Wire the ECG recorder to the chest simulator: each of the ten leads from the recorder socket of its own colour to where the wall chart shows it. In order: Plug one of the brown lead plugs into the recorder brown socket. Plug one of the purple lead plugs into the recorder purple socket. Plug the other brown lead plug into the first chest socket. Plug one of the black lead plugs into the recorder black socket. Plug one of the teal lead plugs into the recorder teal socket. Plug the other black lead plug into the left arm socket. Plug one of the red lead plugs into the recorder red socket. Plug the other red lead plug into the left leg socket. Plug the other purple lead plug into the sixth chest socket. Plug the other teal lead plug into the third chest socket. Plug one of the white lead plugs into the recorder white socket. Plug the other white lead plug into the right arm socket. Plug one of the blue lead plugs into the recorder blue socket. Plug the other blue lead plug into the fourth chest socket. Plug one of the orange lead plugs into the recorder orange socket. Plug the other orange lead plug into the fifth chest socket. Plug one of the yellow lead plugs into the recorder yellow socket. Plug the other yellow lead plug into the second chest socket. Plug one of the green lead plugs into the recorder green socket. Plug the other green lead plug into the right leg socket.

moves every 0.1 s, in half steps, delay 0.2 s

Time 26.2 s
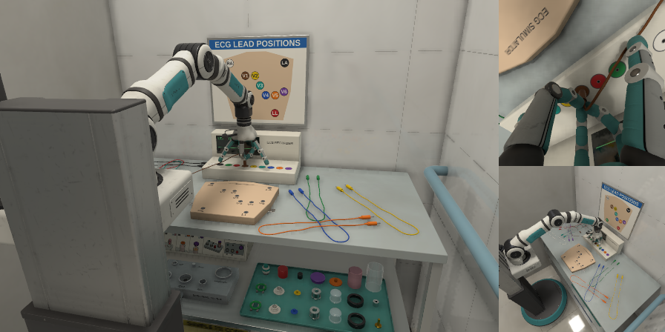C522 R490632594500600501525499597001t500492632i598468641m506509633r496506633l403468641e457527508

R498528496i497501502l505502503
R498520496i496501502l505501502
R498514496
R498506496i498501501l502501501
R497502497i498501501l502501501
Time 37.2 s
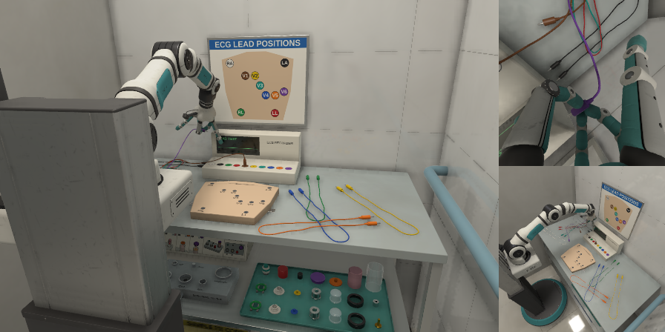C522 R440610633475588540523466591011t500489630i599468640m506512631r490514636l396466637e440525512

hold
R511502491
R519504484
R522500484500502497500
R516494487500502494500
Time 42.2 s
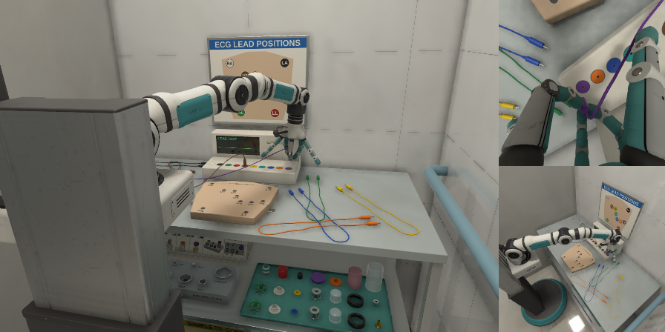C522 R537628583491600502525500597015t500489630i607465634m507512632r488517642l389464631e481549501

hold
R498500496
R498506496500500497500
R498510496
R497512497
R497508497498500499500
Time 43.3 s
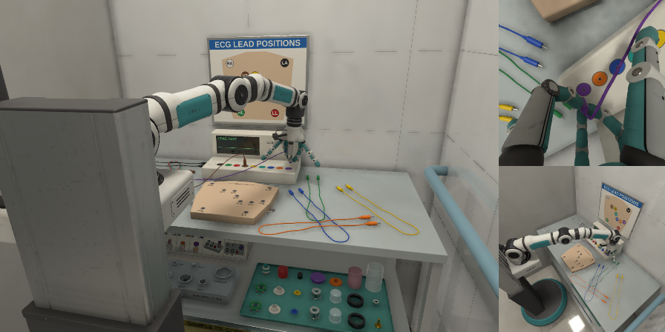C522 R537631583493600501525500597015t500489630i607465634m507512632r488517642l389464631e480549502

hold
hold
R494498498
hold
R497496497
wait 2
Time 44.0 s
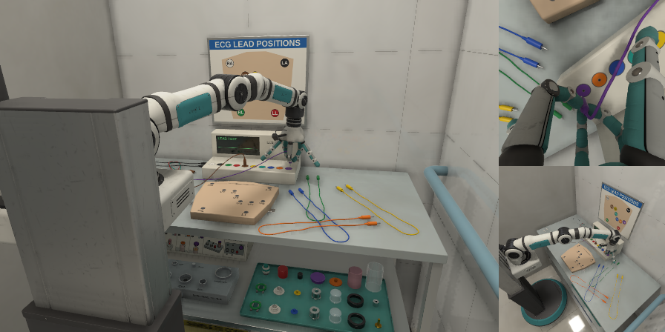C522 R536631583493600501525500597015t500489630i607465634m507512632r488517642l389464631e480548502

R494502498
R490506497
R489508498
R490508497
R494508498
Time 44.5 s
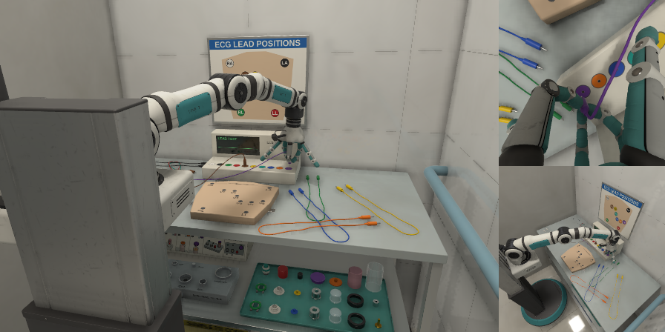C522 R535632582493600501525500597015t500489630i607465634m507512632r488517642l389464631e480546502

R497506497
R497506497
R498506496
R500506497
R501506498
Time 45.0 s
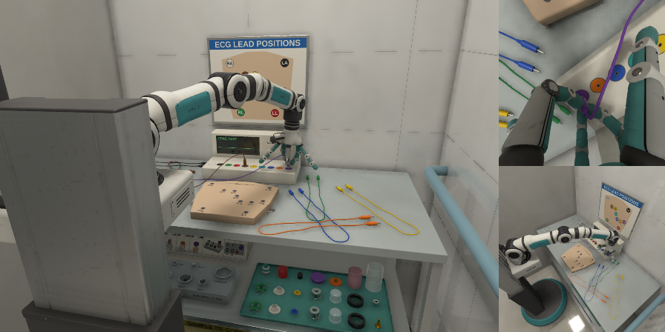C522 R534634582493600501525500597015t500489630i607465634m507512632r488517642l389464631e479546502

R500506497
hold
hold
hold
R501502498500500497500
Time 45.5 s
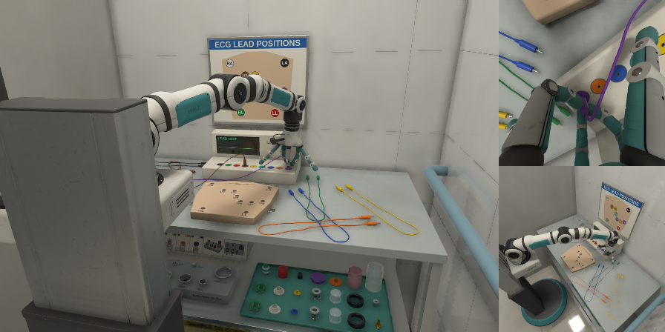C522 R534635582493600502525500597015t500489629i607465634m507512632r488517642l389464631e480548502

R503502500500500494500
R504504498499500492500
R503504497498500490500
R503506497498500493500
R501506498498500496500
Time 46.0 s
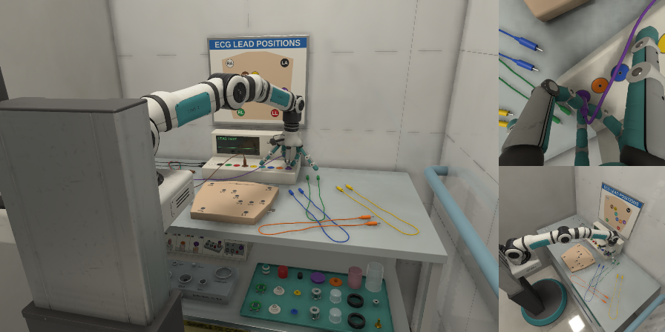C522 R535636583497600501525500597015t500489629i607465634m507512632r488517642l389464631e479546502

hold
hold
Rt500496504i504499496m502499502r504494491l498500498
Rt500491505m504502502r502497491
R500504497t500490505m505503502
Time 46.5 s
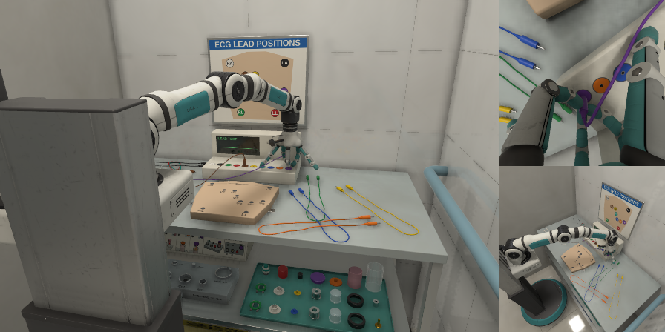C522 R535636583500600500525500597014t500489629i607465634m507512631r488517642l389464631e478546503

Rl497499497
Rt500499500m501501500
Rt500502499
R497496497m499500499
R496488499t500502499
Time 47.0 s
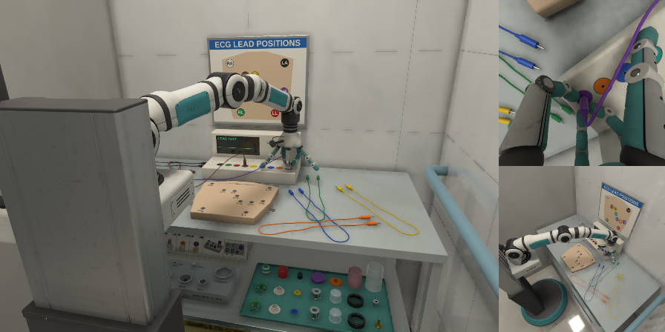C522 R536637583500600500525500597021t500480634i607465634m511515633r490514633l389464631e478546503

R496478499
R497470500
R497470500
R497480497
R497492497
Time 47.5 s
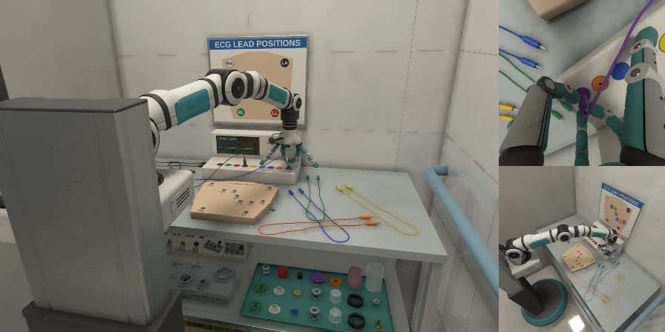C522 R535632583500600500525500597019t500482633i607465634m510515632r490514633l389464631e478543503

hold
hold
Rt500502500i506498495m499499501r501498500l499499499
Rt500505500m497496501r503496500
Rt500505500m497496500r503496500
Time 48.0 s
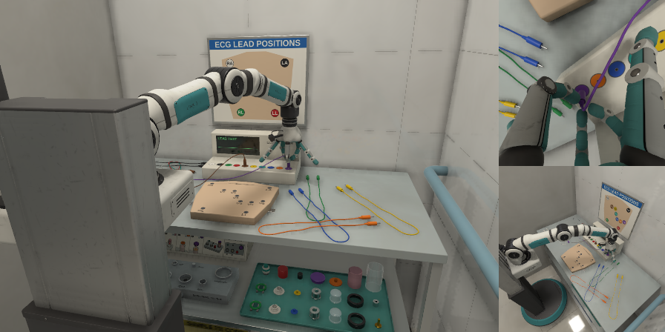C522 R535631583500600500525500597019t500482633i607465634m510515632r490514633l389464631e478543502

Rt500505499m497495499r503495499l499500499
Rt500505499m497495499r503495499
Rt500505500m497496500r503496500
Rt500505500m497496500r503496500
Rt500499500m499500499r504495501
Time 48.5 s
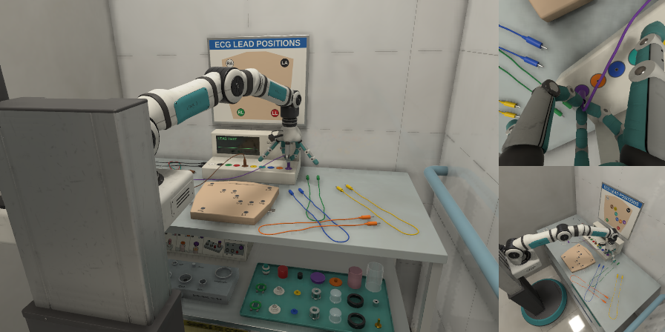C522 R535631583500600500525500597005t500490632i611464631m507509633r493508633l389464631e478543502

Rt500503497m497497497r503497497
Rt500509492i499500501m494492492r506493492l501500501
Rt500515489i495501504m491489490r508491489l504501504
Rt500512491i493502506m493491492r506492491l507502506
Ri493502506l507503506
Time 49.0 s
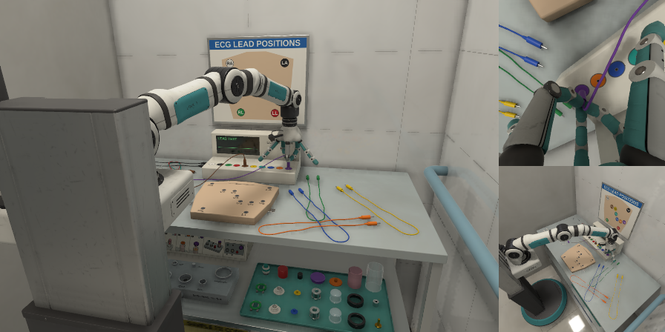C522 R535631583500600500525500597002t500491633i611464631m506508633r495505633l390464632e478543502

Rt500513490i494502505m492489491r507491490l506502505
Ri495502504m492489490l505502504
R500502497t500514488m491488489r508490488
R500508497t500515487i498501502m491487488r509489488
R500514497
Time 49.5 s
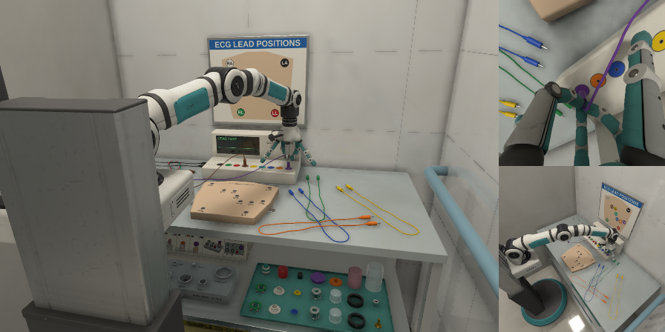C522 R535631583500600500525500597002t500492633i602467639m506508633r495506634l398467639e478543502

R498520499
R498526499i499500500r509489487l501500500
R498526499
R497528497i498501501
R497532497i495502503l504501502
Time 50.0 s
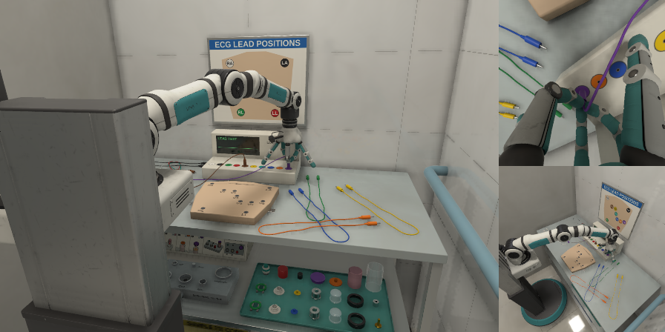C522 R535632583500600500525500597002t500492633i599468640m506508633r495506633l401468640e478545503

R497532497i494502503l506502503
hold
R497524497i496501502r509489488l505502503
R497516497i496501502l505502503
R500508497
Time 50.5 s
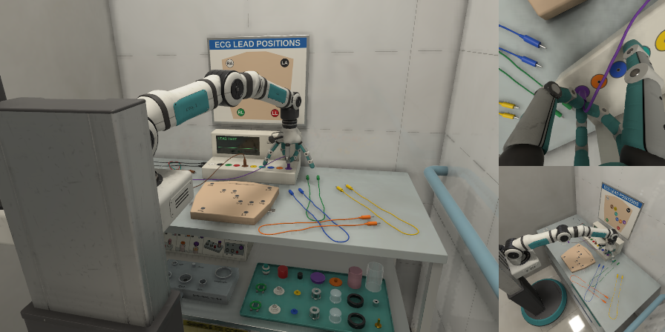C522 R535632583500600501525499597002t500491632i593470643m506509633r495506633l406469643e478545503

R500502497
hold
hold
R500498497
hold
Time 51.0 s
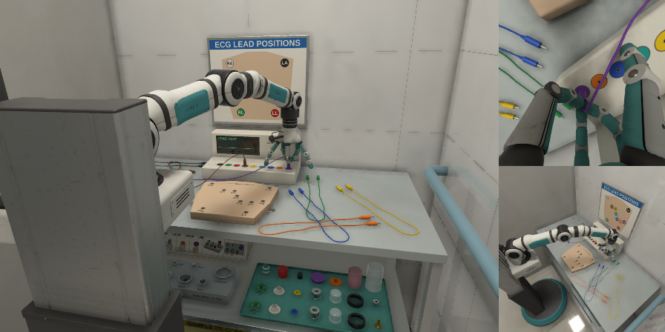C522 R535632583500600500525500597002t500492633i590471645m506509633r495506633l410471645e478544503

hold
hold
R500498497
hold
hold
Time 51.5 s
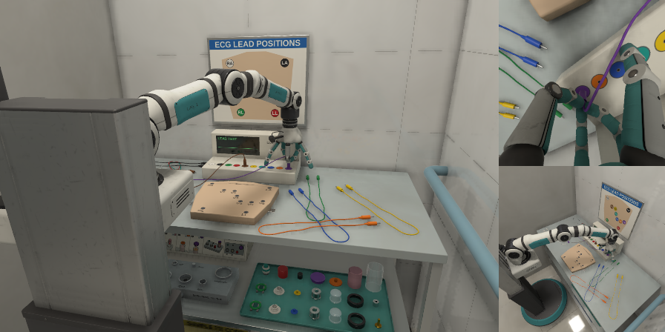C522 R535632583500600500525500597002t500492633i590471645m506509633r495506633l411471645e478544503

R498498499
Rt500514487m491487488r508489488l500500499
Rt500505493i507498496m496494493r503496493l493498496
Rt500491498i517495489m505506498r494508498l484494490
Rt500485500i518494489m509512500r489515499l482494489
Rt500483502i513496491m510513501r490516501
Rt500486502i510497492m508511502r492512502l489497491
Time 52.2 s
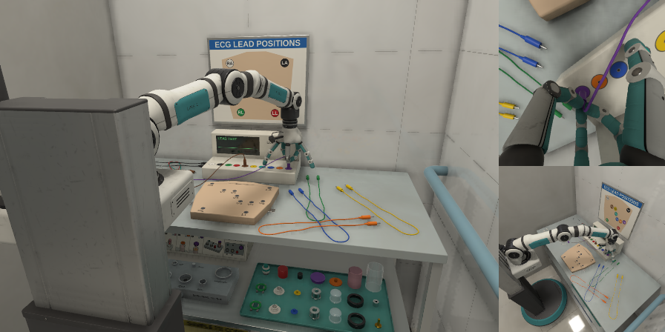C522 R535632583500600500525500597013t500485631i603467637m509512631r491511631l398467638e478544503

Rt500493500
hold
Ri502499498m501501500l498499498
hold
R498494496
R498482496
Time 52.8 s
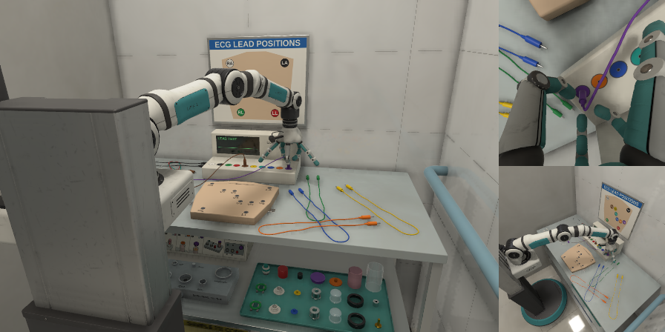C522 R535632583500600500525500597040t500472632i612464630m516523633r483523633l387464629e478544503

R498462499
R498430499
R487410502500502500500
R450420512500508500500
R408446524500512500500
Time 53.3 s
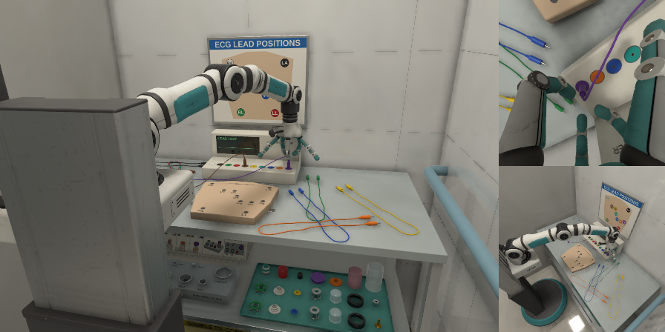C522 R535622583500600500525500597041t500472632i613463629m517523633r483523633l387463629e477536501

R383468531500516500500
R376484533500518500500
R378494532500518500500
R378498532500518500500
R376498533500518500500
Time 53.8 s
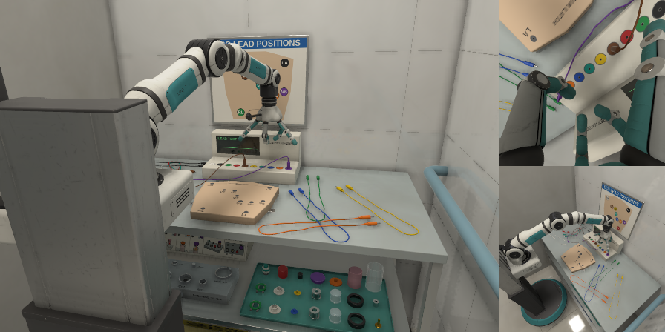C522 R509611591500600500537500593041t500472632i613463629m517523633r483523633l387463629e462521503

R375500535499518502500
R377500536500518503500
R378502535502518501500
R378500535502518501500
R379498533500518500500
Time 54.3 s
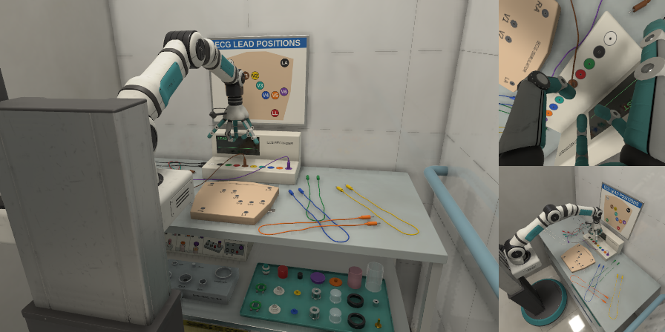C522 R476612600500600500553500585041t500472632i613463629m517523633r483523633l387463629e447518507

R379500533500518500500
R379502533502516501500
R386518531502516501500
R403536527502514501500
R433560519500510503500
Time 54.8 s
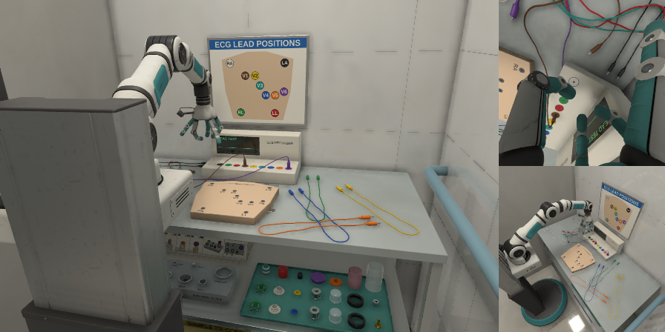C522 R442613610501600500566500575041t500472632i613463629m517523633r483523633l387463629e433523512

R461576511500506503500
R486586504
R498584499
R504572498
R504554498
